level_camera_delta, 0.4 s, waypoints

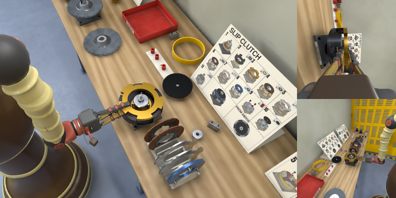R -94 855 509, 87 7 49, 6 -100 3, 12. Base. Camera 962, 0 84 54, 100 0 0

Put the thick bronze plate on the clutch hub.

R500519500501500497488 B500500500
